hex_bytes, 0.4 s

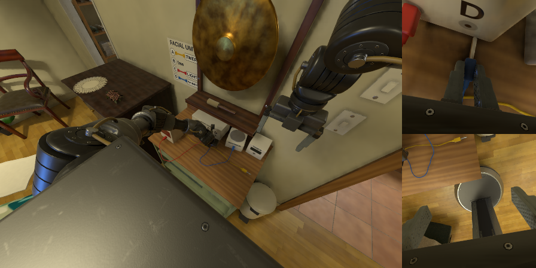R 242 331 251, 0 100 0, 79 0 -61, 110. L 87 780 542, 27 87 42, 84 0 -54, 14. Base. Camera 798, 0 78 62, 100 0 0

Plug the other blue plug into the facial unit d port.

8008008008008008000007ED7B17457C77FE864FFF800800800
